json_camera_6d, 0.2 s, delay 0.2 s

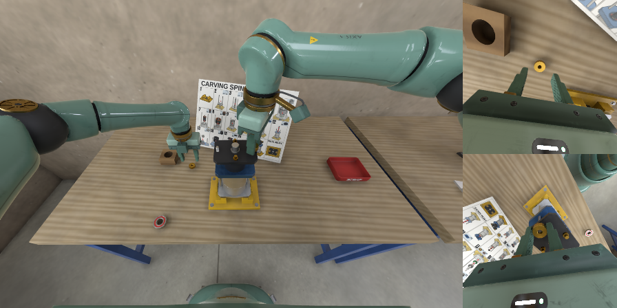R 59 -22 408, 0 67 74, -45 66 -60, 27. L -170 17 634, 0 67 74, 100 -1 1, 48. Base. Head 0 48. Camera 546, 0 -67 -74
{"right": {"position": [0.059, -0.022, 0.408], "rotation": [0.894, 0.330, -0.303, -0.448, 0.664, -0.598], "gripper": 0.027}, "left": {"position": [-0.170, 0.017, 0.634], "rotation": [-0.010, -0.739, 0.674, 1.000, -0.006, 0.009], "gripper": 0.048}, "base": [0.000, 0.000, 0.000], "head": [0.001, 0.839]}

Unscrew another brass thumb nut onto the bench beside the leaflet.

{"right": {"position": [0.059, -0.022, 0.409], "rotation": [0.904, -0.319, 0.286, 0.428, 0.671, -0.606], "gripper": 0.000}, "left": {"position": [-0.170, 0.016, 0.634], "rotation": [-0.010, -0.738, 0.674, 1.000, -0.006, 0.009], "gripper": 0.048}, "base": [0.000, 0.000, 0.000], "head": [0.001, 0.839]}
